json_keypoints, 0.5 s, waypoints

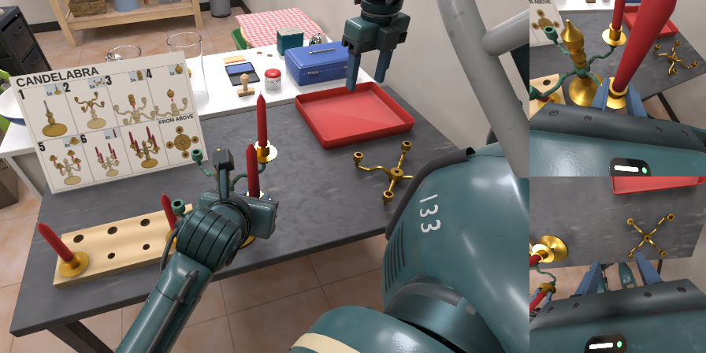R 390 -279 297, 0 0 -100, -34 -94 0, 60. L 385 42 196, 42 -70 -57, -86 -52 0, 28. Base. Camera 91 284 635, 52 -48 -71, -70 -72 -3
{"right": {"points": [389.6, -279.2, 417.0, 403.2, -241.6, 297.0, 376.0, -317.0, 297.1]}, "left": {"points": [333.9, 125.7, 265.1, 364.3, 29.4, 196.1, 405.2, 54.1, 196.2]}, "base": [0.0, 0.0, 0.000]}

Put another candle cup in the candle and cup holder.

{"right": {"points": [389.5, -279.7, 417.0, 403.1, -241.6, 297.2, 375.9, -317.0, 296.9]}, "left": {"points": [334.3, 126.3, 278.9, 376.1, 36.6, 210.1, 393.5, 47.0, 210.2]}, "base": [-0.6, 0.3, 0.000]}
